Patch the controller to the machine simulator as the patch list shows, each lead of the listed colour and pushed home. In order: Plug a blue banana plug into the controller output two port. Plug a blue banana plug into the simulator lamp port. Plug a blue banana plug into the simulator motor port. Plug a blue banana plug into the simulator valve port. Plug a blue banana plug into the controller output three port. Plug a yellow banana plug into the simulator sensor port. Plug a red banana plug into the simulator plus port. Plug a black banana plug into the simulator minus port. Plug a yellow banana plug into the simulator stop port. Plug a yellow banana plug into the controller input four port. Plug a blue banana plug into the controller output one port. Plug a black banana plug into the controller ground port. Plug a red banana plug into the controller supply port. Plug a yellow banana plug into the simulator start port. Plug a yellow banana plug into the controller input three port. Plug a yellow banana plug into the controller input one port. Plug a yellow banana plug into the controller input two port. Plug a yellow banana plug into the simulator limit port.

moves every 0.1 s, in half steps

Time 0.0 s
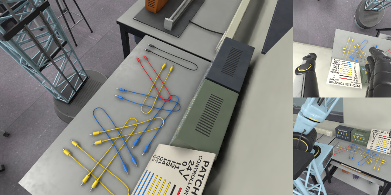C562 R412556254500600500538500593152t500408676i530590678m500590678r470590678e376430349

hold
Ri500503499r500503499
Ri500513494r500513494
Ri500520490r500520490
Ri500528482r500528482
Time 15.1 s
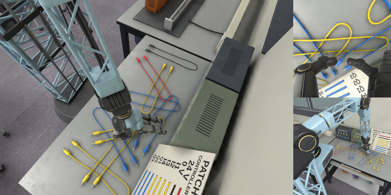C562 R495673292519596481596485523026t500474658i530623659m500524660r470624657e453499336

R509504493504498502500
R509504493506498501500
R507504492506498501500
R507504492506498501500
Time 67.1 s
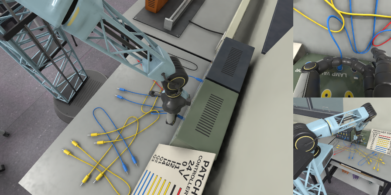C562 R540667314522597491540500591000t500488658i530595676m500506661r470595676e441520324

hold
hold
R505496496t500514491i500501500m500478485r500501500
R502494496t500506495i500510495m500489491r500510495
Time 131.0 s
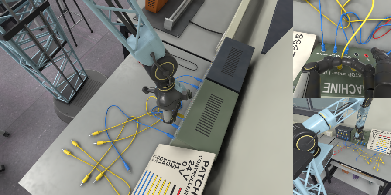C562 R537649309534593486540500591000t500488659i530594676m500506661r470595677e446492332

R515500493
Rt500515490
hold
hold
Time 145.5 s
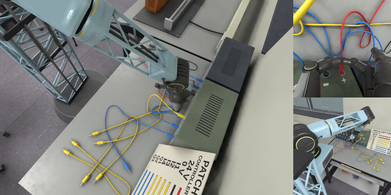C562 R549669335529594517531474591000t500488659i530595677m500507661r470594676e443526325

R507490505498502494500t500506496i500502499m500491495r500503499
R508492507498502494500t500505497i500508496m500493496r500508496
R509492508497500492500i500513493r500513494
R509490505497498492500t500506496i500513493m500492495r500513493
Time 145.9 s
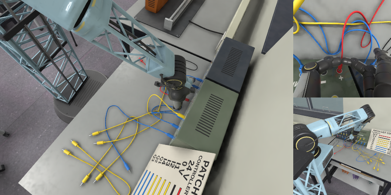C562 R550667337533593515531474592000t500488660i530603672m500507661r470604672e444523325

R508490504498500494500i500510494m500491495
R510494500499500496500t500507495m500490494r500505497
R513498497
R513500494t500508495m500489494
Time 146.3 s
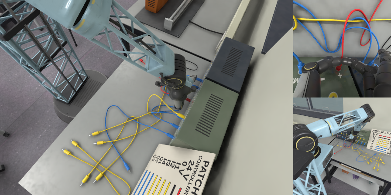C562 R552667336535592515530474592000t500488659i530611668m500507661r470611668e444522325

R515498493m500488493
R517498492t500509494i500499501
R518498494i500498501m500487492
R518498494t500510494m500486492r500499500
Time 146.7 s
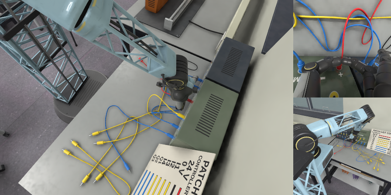C562 R553667336535593515531474592000t500488659i530609669m500507661r470611668e444524325

Ri500497501m500486491r500499501
Rt500510494i500498501m500485491r500498501
Rt500511493i500497502m500484490r500496502
Rr500498501
R515498493
R510500497t500505495i500504497m500492493r500506497
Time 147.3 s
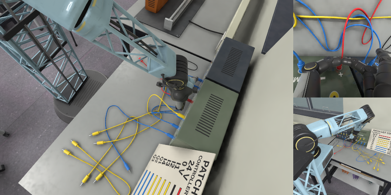C562 R553667335535592515531474591000t500488659i530606671m500507661r470608669e444524325

R506498498t500494499i500513491m500506498r500512492
R506492498t500488499i500518487m500515499r500513490
R508482497t500486501i500515489m500516501r500507494
R506472495t500486502r500505496
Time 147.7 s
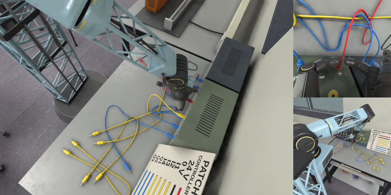C562 R553665336535592515530474592014t500481657i530622659m500518659r470619662e444522325

R505468496t500488502m500505501r500505496
R486468508t500497499e487470493
R478460515500502500500t500501499r500505496
R478462515500512500500t500503499
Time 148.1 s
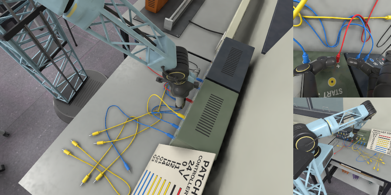C562 R552657337536592514531474591027t500472658i530624657m500523660r470623658e442514325

R480472516500522503500
R479474522500530503500
R477468526500538503500r500502498
R477468526500538503500
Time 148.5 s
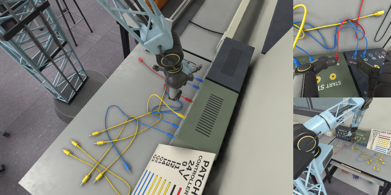C562 R547651341537593506551474582025t500474657i530624657m500523660r470623659e451494336

R480474529498534504500
R481482528498532504500
R484482528498530504500
R482484532498530504500
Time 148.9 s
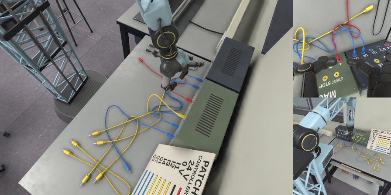C562 R542646346536593497570475567025t500474658i530624657m500523660r470623659e465479359

R482488532500530503500
R483490534500530503500
R483492536498532504500
R482492542498536504500
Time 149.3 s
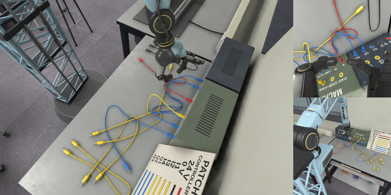C562 R538644353533594489584476548025t500474658i530624657m500523660r470623659e475472381

R483492546500538503500
R482494548501542504500
R479496550499546506500
R479496557499548506500
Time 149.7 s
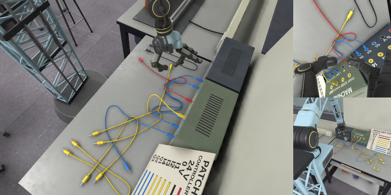C562 R535642362527594481595477522025t500474658i530624657m500523660r470623659e481469404

R481496566500552503500
R479498567500554503500
R475502568501554504500
R475504568501554504500e504512599
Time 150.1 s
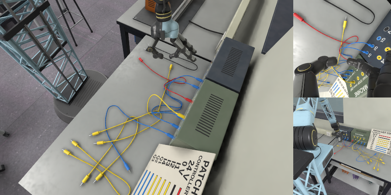C562 R529641377515595473595478478025t500474658i530624657m500523660r470623659e484470429

R477508567502556503500e503516587
R479510563502556503500e502520583
R480512565502554503500e501522576
R481514563502554503500
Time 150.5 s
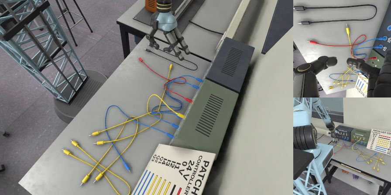C562 R524643391502596471578480440025t500474658i530624657m500523660r470623659e484473446

R483518559502554503500
R482522555503554500500
R482526555503554500500
R484530554503554500500
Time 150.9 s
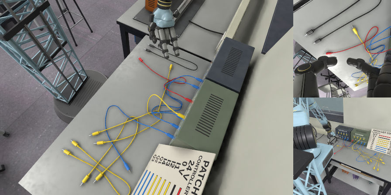C562 R520648404490596475546482413025t500474658i530624657m500523660r470623659e485479457

R484534551503554500500
R485540545504554499500
R485544540503554498500
R488548533503554498500
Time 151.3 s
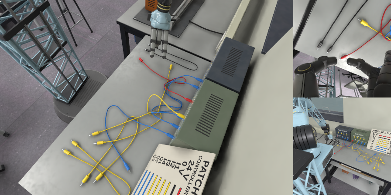C562 R517656415482597483506484402025t500474658i530624657m500523660r470623659e487488462

R491550527503554498500
R495548519502552499500
R496544511502548499500
R498536507503540498500
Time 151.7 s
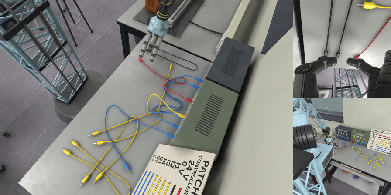C562 R515667420478597492466484407025t500474658i530624657m500523660r470623659e490498462

R500528503503528498500
R499518498500518497500
R497508500
hold
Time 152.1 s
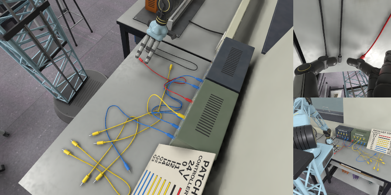C562 R515671420478597496452486413025t500474658i530624657m500523660r470623659e491501459

hold
hold
hold
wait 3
R500502500t500503500m500496500r500502498
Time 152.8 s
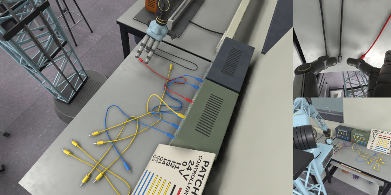C562 R515671420478598496453486413025t500474658i530624657m500523660r470623659e491501459

R500506500t500505500m500495500
R500510500t500501500m500499500
R501512502t500503499i500498502m500495498r500501499
R501512502t500499500i500500499m500499500r500503497
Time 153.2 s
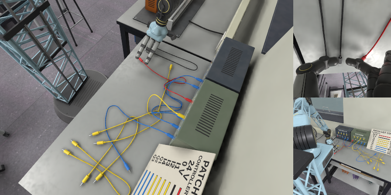C562 R515673420478598496453486413019t500477658i530624657m500520660r470622660e492503459

R500510500m500498499r500503497
R500510500t500504498i500498502m500492497r500501499
R498512501t500502500i500503497m500500501r500503497
R498512501t500503499i500503497m500496499r500502498
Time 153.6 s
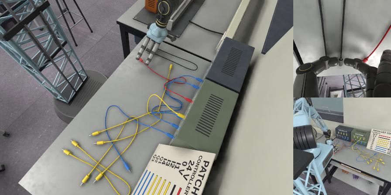C562 R515676421478597496453486413011t500479657i530621661m500514658r470620661e492505459

R500510500t500500501i500505496m500504502r500505496
R500510500
R500512500
R500512500i500502498
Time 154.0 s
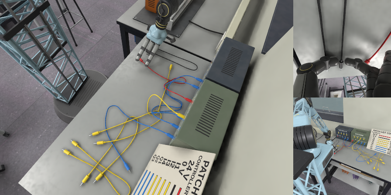C562 R515678421478598496453486413014t500480657i530624657m500517660r470624658e492507458

R499512498m500501500
R500500500
hold
R497500500t500500501
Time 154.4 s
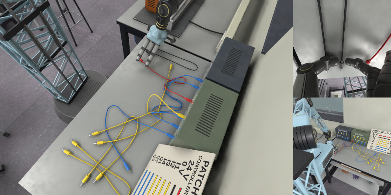C562 R515678421478598496453486413015t500480657i530625657m500518660r470625657e493507458

hold
Rt500500501
hold
hold
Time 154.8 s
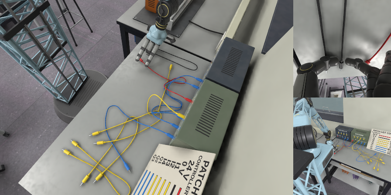C562 R515678421478598496453486413015t500480658i530625657m500518660r470625657e493507458

hold
Rt500503500m500497500
Rt500505500m500495500
Rt500505500
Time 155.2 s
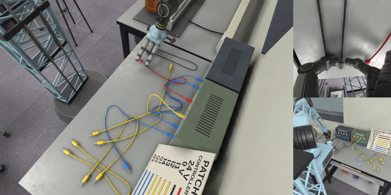C562 R515678421478598496453486413011t500481658i530625657m500516660r470625657e493507458

Rt500504500m500495500
Rt500504500m500495500
Rm500495500
Rt500504500m500495500
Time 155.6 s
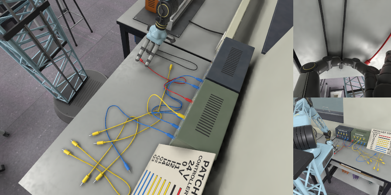C562 R515678421478598496453486413001t500486658i530625657m500510660r470625657e493507458

Rt500504500m500495500
Rt500504500m500495500
Rt500505500m500495500
Rt500505499m500495499
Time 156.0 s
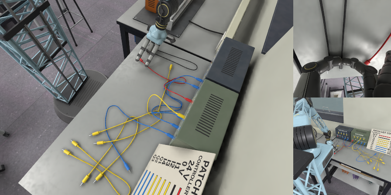C562 R515678421478598496453486413000t500488659i530625657m500507661r470625657e493507458

Rt500505497i500498502m500492496r500498502
R499498498t500510493i500493506m500483489r500495504
R499490498t500515489m500476482r500493506
R500482500i500493506m500477483r500493506
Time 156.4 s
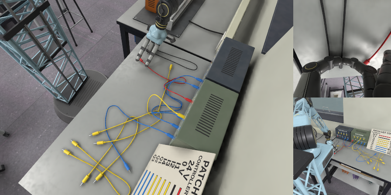C562 R515677420478598496453486413000t500489659i530620661m500507662r470620661e492506458

R500472500t500511492i500492506m500482488r500492506
R500472500501500502500t500512492i500492506r500492506
R500484500i500492506m500481487r500492506
R500496500i500492505m500480487r500492505
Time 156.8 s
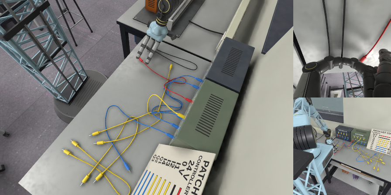C562 R515673421478597496453486413000t500489659i530612667m500507662r470612667e492502459

Rt500512491i500492505m500480486r500492505
Rt500513491i500495503r500496503
Ri500495503m500479486r500495503
R499496496500496500500i500496502m500479485r500497502
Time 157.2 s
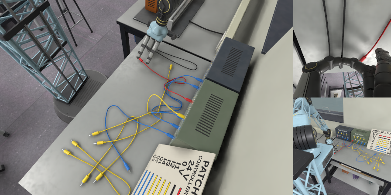C562 R515672421478597496453486413000t500489659i530604672m500507662r470605672e491502459

R499484486500486500500m500478485r500499500
R502472473501476502500t500514490i500497501m500478484r500500499
R502460460503462500500t500515489i500497501m500476482r500499500
R499452450504452502500i500497501r500496502
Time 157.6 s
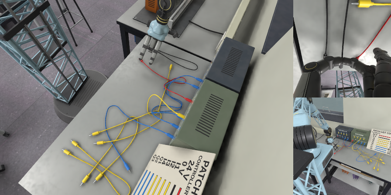C562 R515667415479597493470487406000t500489659i530599674m500507662r470603673e491497455

R499446444502448503500i500496502r500494503
R500446442501446504500i500496502
R500450442501444504500i500497501
R498454440501444504500r500497501
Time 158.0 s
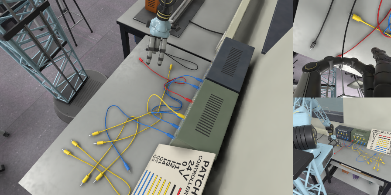C562 R515655402481597487511489401000t500489659i530595676m500507662r470597675e489486448

R500458442501444504500
R501462440501444504500
R500468442501444504500
R501474440500444503500
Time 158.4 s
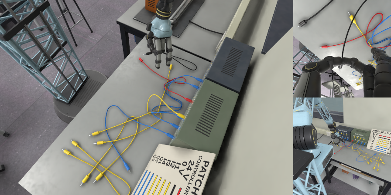C562 R515647389485597480552491415000t500489659i530594676m500507662r470595676e487477439

R501480440498444504500
R502484442498444504500
R502488442498444504500
R502494442498444504500
